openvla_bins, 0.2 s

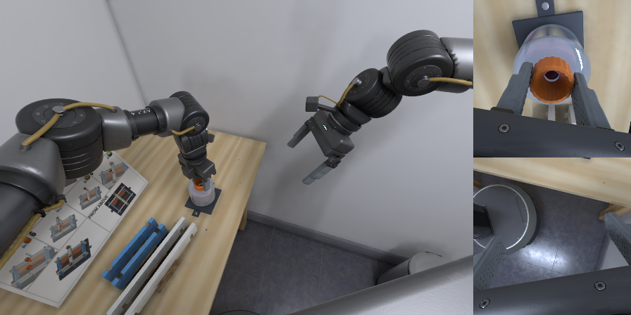R 159 7 555, -50 62 61, -14 -75 65, 110. L -118 83 730, 0 66 75, 77 47 -42, 43. Base. Head -14 49. Camera 702, 0 -66 -75

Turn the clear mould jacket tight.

128 128 128 128 128 128 255 128 128 128 128 143 143 77 128 128 128 128 128
